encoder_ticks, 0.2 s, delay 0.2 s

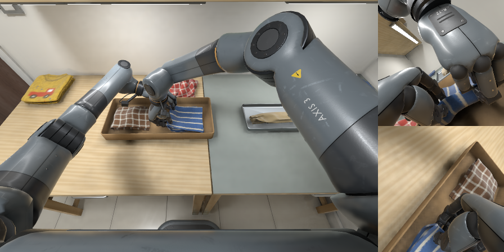R joints 104 11 -123 61 -51 45 141, 536 87 54, 14 -52 -85, 5 86 -51, 4, tips 17 39 122, 25 60 125, 6 60 124, -14 43 56. L joints 50 30 -33 51 118 -79 -87, 621 85 56, -7 -51 -86, 5 86 -51, 2, tips 18 -42 121, 25 -61 125, 6 -60 125, -14 -43 57. Torso joints 638. Base. Head 0 54. Camera 123 0 603, 58 0 -81, 0 -100 0
3229,2179,643,2742,1470,2557,3650,4,17,39,122,25,60,125,6,60,124,-14,43,56,2611,2393,1667,2623,3386,1148,1058,2,18,-42,121,25,-61,125,6,-60,125,-14,-43,57,638,0,0,2048,2047,2667

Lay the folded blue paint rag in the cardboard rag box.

3205,2118,655,2662,1486,2572,3641,0,22,70,106,23,41,117,6,44,115,-13,42,56,2617,2407,1678,2575,3389,1107,1023,0,22,-71,106,23,-40,116,6,-42,115,-13,-43,57,637,0,0,2048,2047,2666
